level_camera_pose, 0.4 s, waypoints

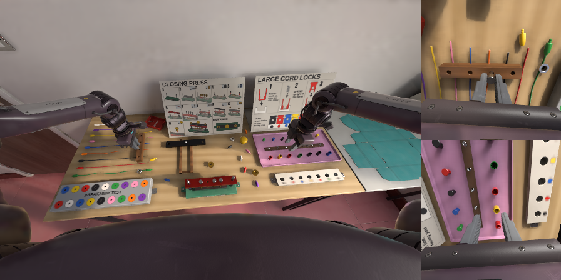R 372 582 358, 0 100 0, 8 0 -100, 37. L -374 629 383, 0 100 0, 8 0 -100, 13. Base. Head -2 56. Camera 691, 0 83 55, 100 0 0
R593646339500600500508500400037 L407657346500600500508500400013 B500500500 E500500

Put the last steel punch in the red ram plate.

R593645339 L414645342500600500508500400000 E499500
